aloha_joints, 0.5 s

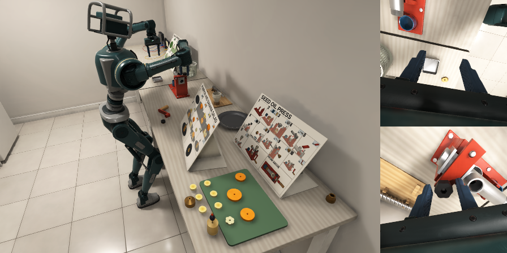R joints 102 17 -95 84 -79 89 -151, 481 -30 175, 0 0 -100, -61 79 0, 42. L joints 119 51 -88 119 118 -102 -30, 345 186 289, 0 0 -100, -98 20 0, 62. Torso joints 397. Base. Camera -256 -1481 785, 38 74 -55, 87 -49 -5
[2.084, 0.886, -1.544, 2.073, 2.066, -1.778, -0.526, 0.56, 1.774, 0.294, -1.660, 1.474, -1.371, 1.557, -2.633, 0.39, 0.397, 0.000, 0.000, 0.000]

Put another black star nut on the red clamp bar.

[2.084, 0.886, -1.543, 2.073, 2.066, -1.778, -0.526, 0.56, 1.831, 0.288, -1.617, 1.445, -1.323, 1.626, -2.645, 0.42, 0.397, 0.000, 0.000, 0.000]
